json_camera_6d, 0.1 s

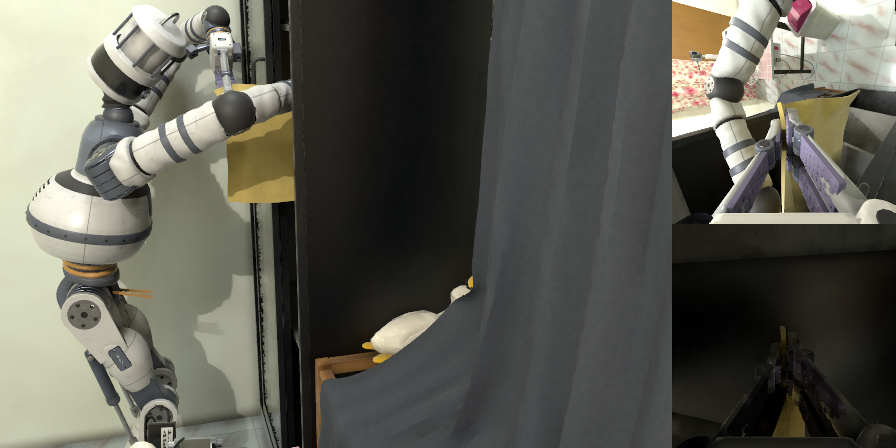R 150 -349 1743, 90 -17 41, 44 27 -86, 3. L -252 -312 1662, 20 85 -48, -16 52 84, 3. Camera 1406, -1 -95 -31
{"right": {"position": [0.150, -0.349, 1.743], "rotation": [-0.035, -0.948, -0.316, 0.441, 0.269, -0.856], "gripper": 0.003}, "left": {"position": [-0.252, -0.312, 1.662], "rotation": [-0.966, 0.090, -0.241, -0.162, 0.517, 0.841], "gripper": 0.003}}

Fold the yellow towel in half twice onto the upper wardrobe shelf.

{"right": {"position": [0.158, -0.327, 1.721], "rotation": [0.012, -0.956, -0.295, 0.382, 0.277, -0.882], "gripper": 0.000}, "left": {"position": [-0.249, -0.286, 1.643], "rotation": [-0.969, 0.084, -0.234, -0.149, 0.559, 0.816], "gripper": 0.000}}
